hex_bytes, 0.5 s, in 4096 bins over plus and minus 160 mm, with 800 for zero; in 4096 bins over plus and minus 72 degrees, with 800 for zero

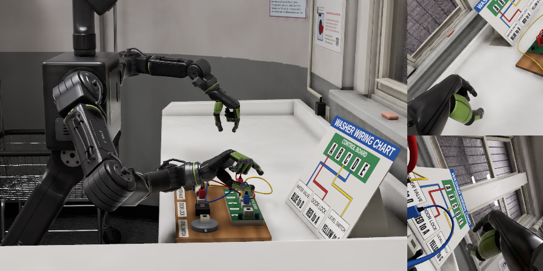R 132 474 1595, 86 36 -37, 49 -79 37, 17, tips 15 24 125, 16 69 126, 6 44 74, -10 40 66, -22 39 60. L 84 465 2177, 0 100 0, -97 0 25, 17, tips 15 -24 124, 15 -70 125, 6 -43 74, -10 -40 66, -21 -39 60. Base. Camera 1478, 0 22 98, 100 0 0

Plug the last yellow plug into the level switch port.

80380280E8038007FCD1C8008008008008008008008008008008008008008008007FD7F58047FC801800D248008008008008008008008008008008008008008008005B48007FC
